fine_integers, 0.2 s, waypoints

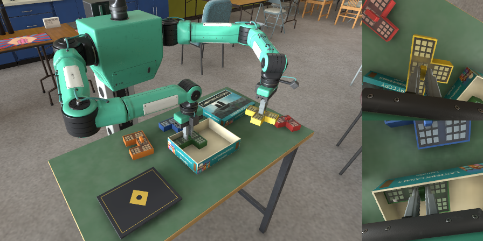R 515 11 44, 0 0 -100, 2 100 0, 11. L 650 306 117, 0 0 -100, 24 -97 0, 11. Base. Camera 1099 -500 681, -63 51 -59, 63 78 0
51476,1140,4394,-366,-31388,-23,1121,64953,30552,11678,31174,3776,-73,1121,0,0,0

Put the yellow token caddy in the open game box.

51512,1152,4308,-365,-31378,-8,2621,64966,30580,11694,31172,3777,-70,0,20,5,1
